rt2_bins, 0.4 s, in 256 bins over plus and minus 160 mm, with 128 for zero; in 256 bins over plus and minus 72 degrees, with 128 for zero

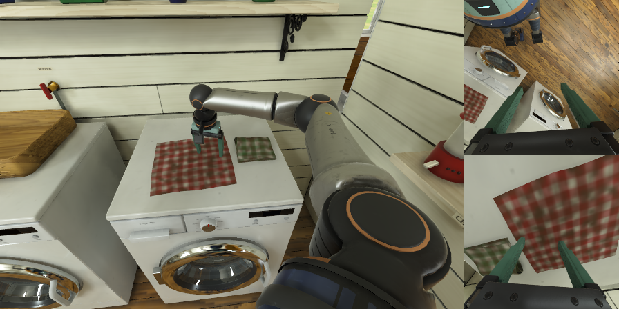R 505 -454 916, 14 -17 -98, 89 45 5, 70. L 368 162 1182, 0 0 -100, 0 100 0, 80. Camera 93 -67 1361, 49 -60 -63, -78 -63 0

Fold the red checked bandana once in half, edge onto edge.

0 74 137 126 139 134 106 33 128 128 128 128 128 128 0
